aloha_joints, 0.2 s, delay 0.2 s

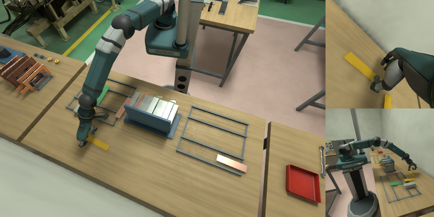R joints -69 75 51 17 -8, 327 709 43, 7 -3 -100, 27 96 -1, 24, tips 16 19 106, 16 74 107, 6 44 74. Torso joints 743. Base. Camera -107 911 842, 10 -49 -87, -98 -19 -1
[-1.197, 1.301, 0.898, 0.300, -0.131, 0.25, 0.016, 0.019, 0.106, 0.016, 0.074, 0.107, 0.006, 0.044, 0.074, 0.743, 0.000, 0.000, 0.000]

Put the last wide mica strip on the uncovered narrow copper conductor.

[-1.189, 1.321, 0.888, 0.289, -0.137, 0.26, 0.016, 0.019, 0.106, 0.016, 0.074, 0.108, 0.006, 0.044, 0.074, 0.743, 0.000, 0.000, 0.000]
